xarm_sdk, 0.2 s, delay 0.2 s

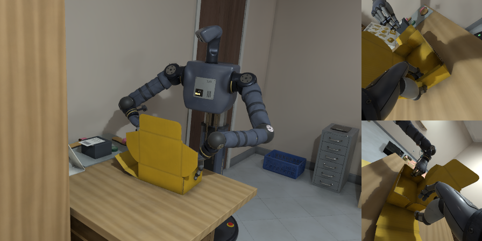R 518 -120 144, 17 25 -95, 26 92 29, 36, tips 15 21 124, 24 72 125, 7 73 126, -10 40 66, -22 39 59. L 549 165 52, 2 3 -100, 5 100 4, 5, tips 16 -37 123, 23 -57 124, 6 -57 123, -10 -44 54, -22 -42 51. Base. Camera 1723 668 661, -86 -43 -27, -46 88 7
right.set_servo_cartesian([518.4, -119.7, 143.6, 163.3, 5.4, 162.8])
right.set_gripper_position(322)
right.move_thumb(14.7, 21.2, 124.0)
right.move_index(23.8, 72.4, 125.0)
right.move_middle(6.8, 72.7, 125.5)
right.move_ring(-10.1, 40.4, 65.8)
right.move_little(-21.6, 39.4, 59.1)
left.set_servo_cartesian([548.7, 165.3, 51.8, 178.0, 0.9, 177.2])
left.set_gripper_position(41)
left.move_thumb(15.8, -37.2, 122.7)
left.move_index(22.8, -56.7, 124.1)
left.move_middle(6.1, -56.9, 123.1)
left.move_ring(-10.1, -43.5, 54.4)
left.move_little(-22.0, -41.9, 50.9)
base.move(0.0, 0.0, 0.0)

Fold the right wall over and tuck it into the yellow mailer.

right.set_servo_cartesian([512.9, -192.7, 148.1, 153.7, 1.1, 150.8])
right.set_gripper_position(323)
right.move_thumb(14.6, 20.4, 124.2)
right.move_index(23.3, 72.8, 125.4)
right.move_little(-21.1, 39.5, 59.0)
left.set_servo_cartesian([548.1, 165.6, 46.0, 177.9, 0.2, 177.4])
left.set_gripper_position(0)
left.move_thumb(17.1, -53.8, 116.2)
left.move_index(21.8, -50.7, 122.2)
left.move_middle(5.7, -50.2, 120.2)
left.move_ring(-10.3, -43.4, 55.5)
left.move_little(-21.4, -41.9, 50.9)
